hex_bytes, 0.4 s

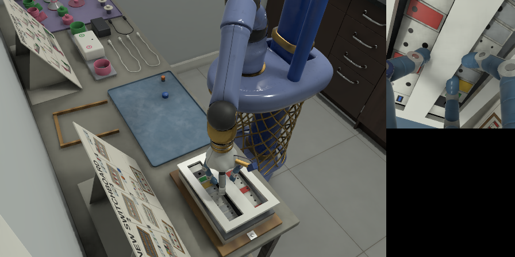R 122 845 556, 9 99 -12, -88 3 -47, 37, tips 0 -35 147, 21 11 144, -16 12 145. Base. Camera 927, 3 74 67, 100 -5 0

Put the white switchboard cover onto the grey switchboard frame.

7FE802830810815802D86800800800800800800800800800800800800
